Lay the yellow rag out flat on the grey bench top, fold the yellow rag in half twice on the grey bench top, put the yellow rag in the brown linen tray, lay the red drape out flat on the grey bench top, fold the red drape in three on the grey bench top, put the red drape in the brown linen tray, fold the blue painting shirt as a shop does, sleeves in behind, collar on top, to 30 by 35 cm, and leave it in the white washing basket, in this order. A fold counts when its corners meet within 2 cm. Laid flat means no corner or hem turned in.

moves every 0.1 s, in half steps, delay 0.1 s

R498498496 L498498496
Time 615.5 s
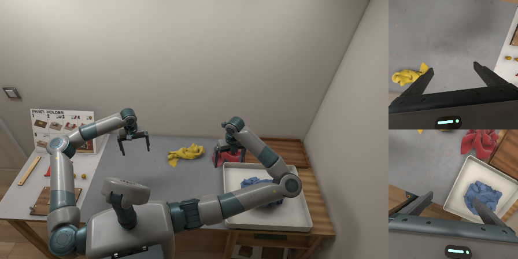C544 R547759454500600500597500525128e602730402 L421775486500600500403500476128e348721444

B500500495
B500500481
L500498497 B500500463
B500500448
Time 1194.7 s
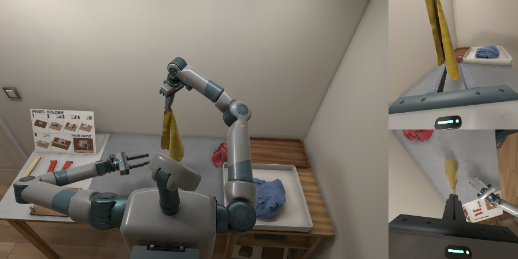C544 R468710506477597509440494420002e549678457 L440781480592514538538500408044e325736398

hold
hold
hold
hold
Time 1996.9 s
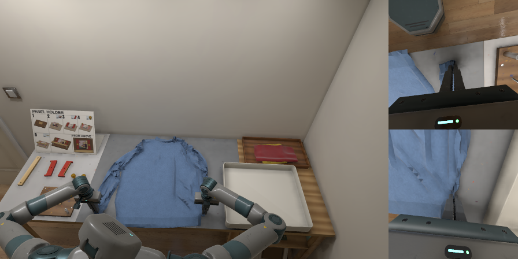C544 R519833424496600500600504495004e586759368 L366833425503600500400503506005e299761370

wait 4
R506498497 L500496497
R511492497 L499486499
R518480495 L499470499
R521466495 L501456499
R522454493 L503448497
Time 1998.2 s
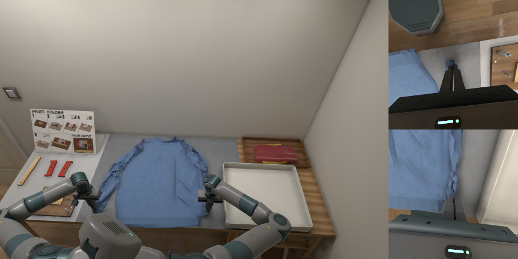C544 R524824423496600500600504495004e590753365 L367823425502600500400502506005e299757372

R517446494500500506500 L518452498500500506500
R515446492500500506500 L524454497502500507500
R514448494500500506500 L527460497500500508500
R511456494500500506500 L521468498
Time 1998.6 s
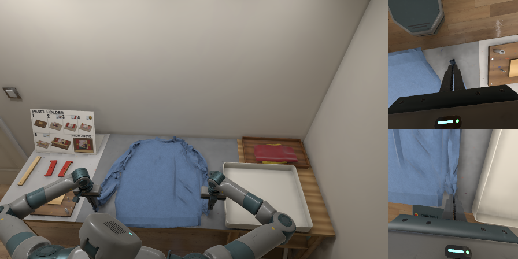C544 R526817423494600500600506495004e592750364 L369816425499600501400499506005e301756375

R508468497 L514476496500500506500
R503480497
R501488499
hold
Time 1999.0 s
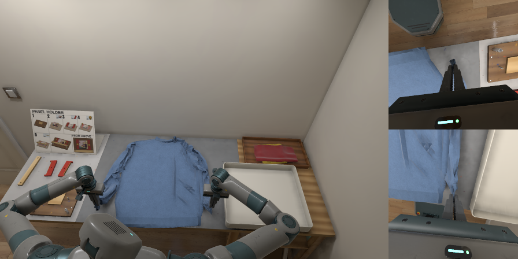C544 R528811422491600500600509495004e594747362 L372812425496600501400496505005e304756379

hold
hold
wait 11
R501488501 L500488503
R500476506 L502476510
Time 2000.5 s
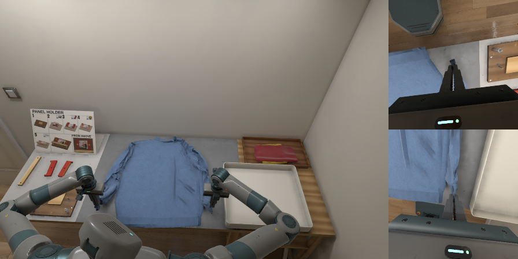C544 R528810422491600500600509495004e594747362 L372812425496600501400496505005e304756379

R501458514500502500500 L504458517e510474525
R497446521 L505444524499500501500e512456535
R497438527 L510436531e513444542
R497436527500500497500 L516436533e518440546
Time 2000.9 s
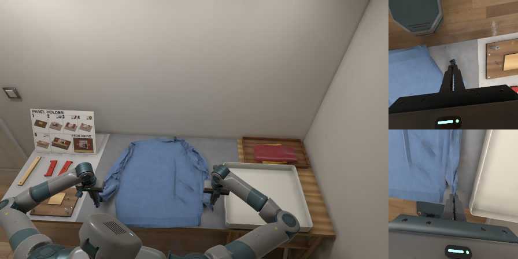C544 R528805424491600501599509494004e594745364 L373807427496600501400495505005e304752382

R499434528 L519436536e519438547
R499434531501500496500 L520436537e523436546
R499434531 L522436539e525434544
R496436531500502494500 L524436538500502500500e528434544
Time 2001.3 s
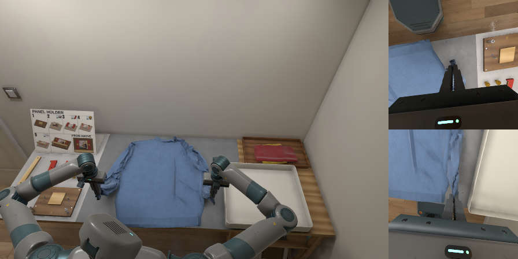C544 R528794430493600501600507494004e591740370 L376795434495600500400495505005e308740391

R492440533 L529438537e530434544
R487444535500500494500 L531438537500500503500e539436546
R478448536500500494500e466464550 L539444538
R466454534501500493500e463452553 L546450536502500504500e549448547
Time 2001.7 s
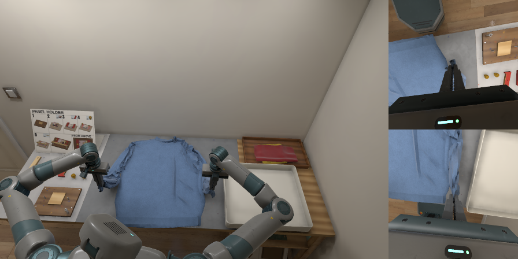C544 R527785435495600500600505494004e588738375 L380787440495600500400495506005e312732396

R458460532500500492500e460446556 L550458534e553448546
R452462532500500492500e457442556 L553460534
R449464532500500492500e452440556 L557462533500500503500e559452545
R445466531502500491500e446442556 L559464530500500503500e561448542
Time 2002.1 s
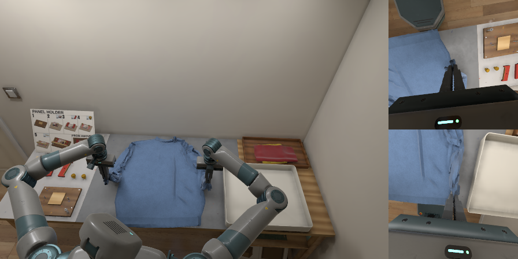C544 R521779441499600500600501494003e582729384 L388779446493600500400493506005e319723403

R439472526502500491500 L563468522
R434484516502500491500e443458551 L566480511503500503500e541478526
R433500499502500491500e451464542 L563498496504500501500e535494521
R437516483504500493500 L559516480506500500500
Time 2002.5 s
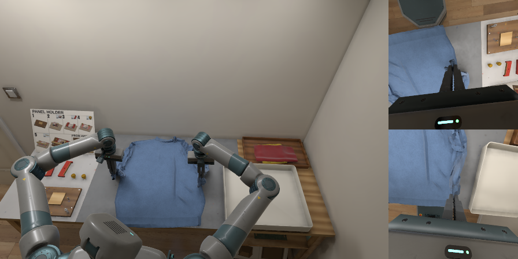C544 R510774446505600500600495494003e571719394 L399774450491600500401491506005e331716410

R446532470505500494500 L552534466506500500500
R456542462507500495500 L548542459508500500500
R470548459507500498500 L538548456
R479554454507500498500 L525552452507502498500
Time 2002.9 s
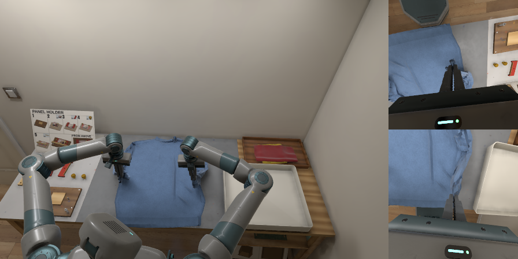C544 R501780442509600503599492494003e568720396 L407780446491600504401491506005e334719413

R491554454506500500500 L513552450
R495552452506500500500 L507552447504500498500
R498550452504500501500 L503552446504500498500
R498548452504498501500 L502552445504500498500
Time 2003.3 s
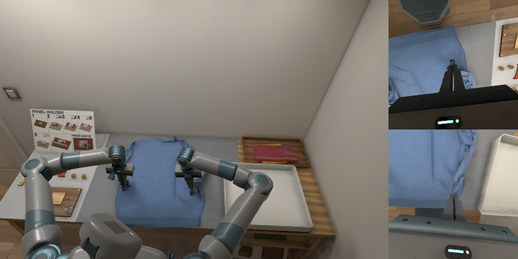C544 R500788436509599506599491493003e570724395 L410787439492599507401492506005e333723412

R498550452503500503500 L499554445
R496552453503500503500 L496556445503500500500
R496556451503500503500 L496558448503500497500
R496558451e511532485 L496558451503500497500
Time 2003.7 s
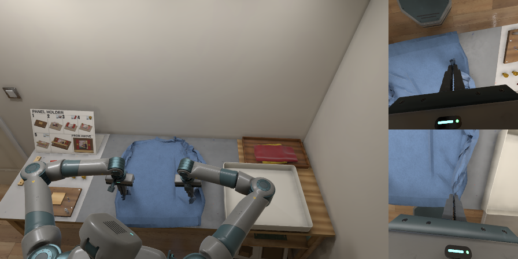C544 R499796428508599509600493493003e573730392 L410797430493599509400492506005e331729410

R498560452503500503500 L496558453503500497500
R499560453504500501500 L495560455504500498500
R499562456503500503500 L495560455504502498500
R499562459503498503500 L495558458504500496500
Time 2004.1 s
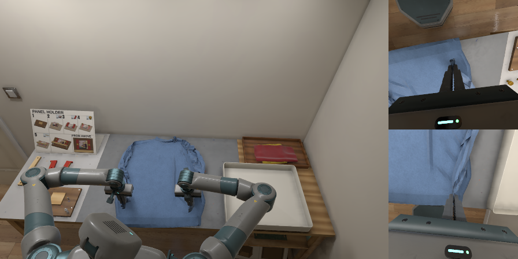C544 R499807420507599511600494493003e576737388 L409808422494599511400494505005e328737408

R501562460504498504500e512552475 L497560459
R502560462504500504500 L498558463504500496500
R503548467 L500550470
R502534477503500503500 L499536477
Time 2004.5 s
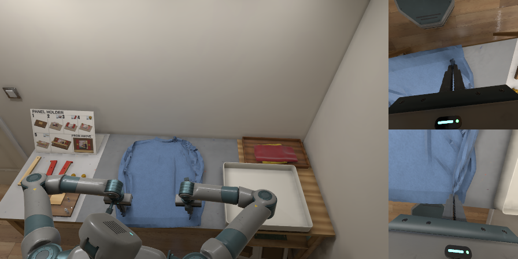C544 R499817414505599513600496494003e578744384 L409818416496599513400496505005e327744405

R499520486 L501520487
hold
hold
hold
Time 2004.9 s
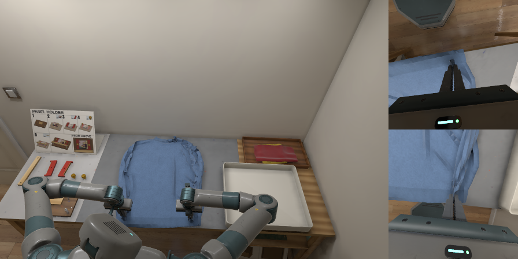C544 R499821412504599514600497494003e578746383 L409821414497599514400496506005e327746404

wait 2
R503502497 L497500494
R505506494 L493504493500500497500
R511514491 L490512491
R514518488500500503500 L485518489501500496500
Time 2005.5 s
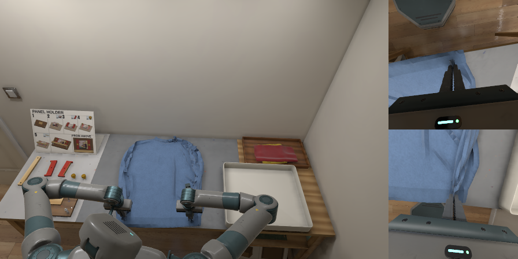C544 R500822411504599514600497494003e579747382 L408822414498599514400497506005e325747403

R516522488 L484522488
R518524489 L484524488501500496500
R519526491500500503500 L485524489
R519524491 L487524491
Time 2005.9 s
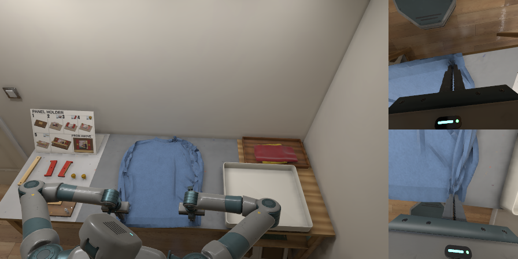C544 R503826410502599514600498494003e582748378 L406826412500599514400499506005e322749400

R517520494500500503500 L488520492500500497500
R513514495 L492514490
hold
R503502497 L497502494
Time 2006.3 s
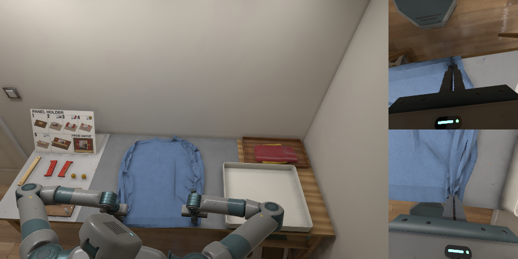C544 R505829409501599514600500494003e584749375 L404829411501599514400500506005e320750398

hold
hold
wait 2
R500498497500500500540 L499498499500500500540
R499498499500500500540 L499498499500500500540
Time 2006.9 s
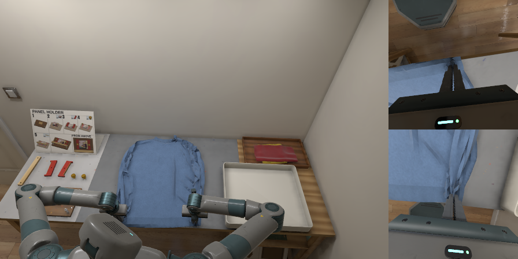C544 R505829409501599514600500494003e584749375 L404829411501599514400500506005e319751398

R499498499500500500538 L500498500500500500527
hold
hold
hold
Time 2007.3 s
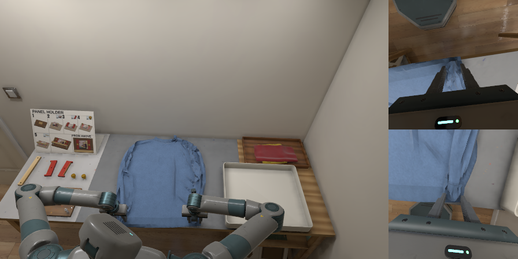C544 R505829409501599514600500494046e584749375 L404829411501599514400500506046e319750398

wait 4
R501492499 L499492499
R500482500499498501500 L497482500499500499500
R502466507496498502500 L495468506494500500500e496470507
R504456514492500500500 L492458512490502499500
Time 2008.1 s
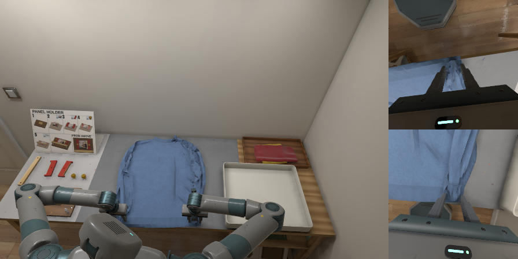C544 R505827409501599513600500495046e585748375 L404827411501599513400500506046e319749398

R510454522486500501500 L488456519485500502500
R515458528480500501500 L485460522480500501500
R515468525482500502500 L485470522483500501500
R511478518486500501500 L490478517486500501500
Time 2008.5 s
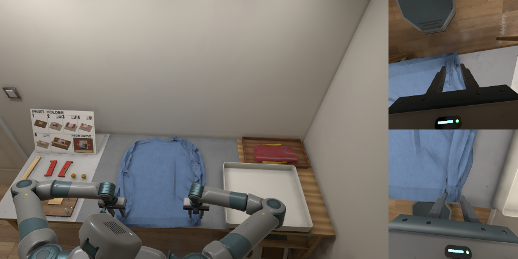C544 R507821413500600505600500495046e585744377 L402821414500600505400500506046e318744399

R506486508
R503492503
hold
hold
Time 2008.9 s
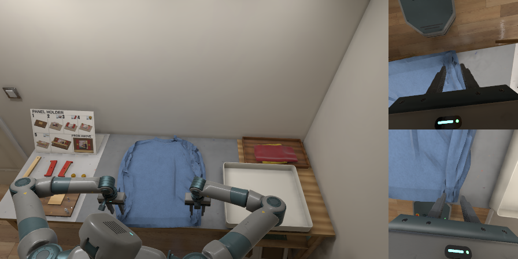C544 R508819415500600501600500495046e584741378 L401820416500600500400500506046e318741399

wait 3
L499500499
hold
hold
R497504497499500501500 L500504497
R497512497 L503510497500500497500
R494522497500500503500 L505518494
R494530497499500504500 L507526493500500494500
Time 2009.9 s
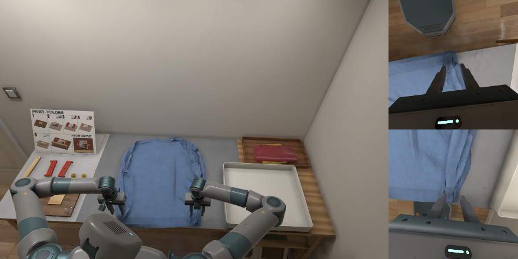C544 R508820415499600500600501495046e584742378 L401821416501600500400501506046e318742399

R494534497500500506500 L507532490
R497538497 L505538491500500494500
R498538496502500504500 L505538494
R498538496502500504500 L504538496500500494500
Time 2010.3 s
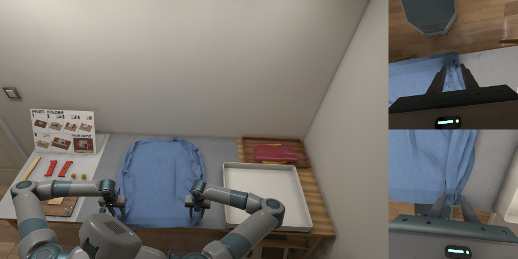C544 R507827415497600500600503495046e584746377 L402827415504600500400504506046e318746398

R498530496 L503530497
R499520499500500503500 L501522499
R499510499
hold
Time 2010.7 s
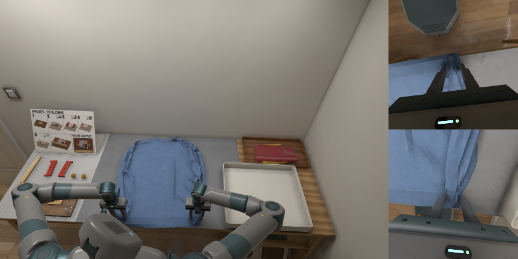C544 R507831415495600500600505495046e584748376 L402831415505600499400505506046e317748397

hold
hold
R500500497
R500502497 L499502499
R500504497 L499504499
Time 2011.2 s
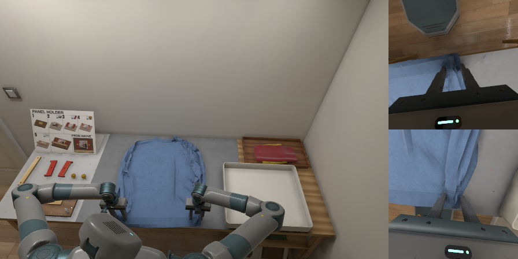C544 R507832414495600500600505495046e584748376 L403832415505600499400505506046e317749397

R499506499 L500506497
R499506499 L501506499
R499506499 L501506499
R499506499 L501506499
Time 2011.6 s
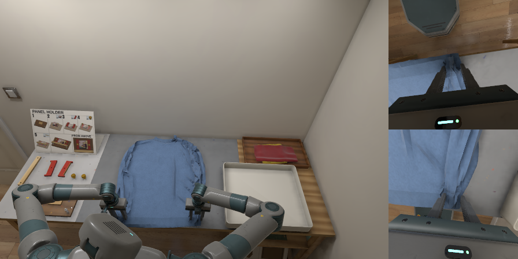C544 R507833414495600500600505495046e584749376 L403833415505600500400505506046e318749397

L500506497
hold
L499504499
R500504497
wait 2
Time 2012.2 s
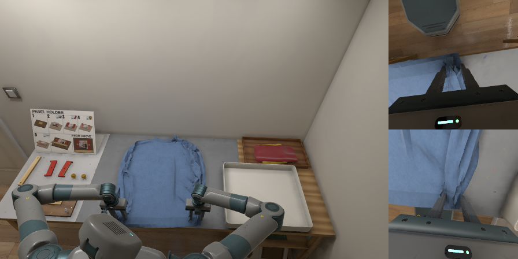C544 R507833414495600500600505495046e584749376 L403833415506600500400506506046e318749397

R500504497500500503500 L499504499499500499500
R500506497500500508500 L499506499500500494500
R500506497499500510500 L499506499500498492500
hold
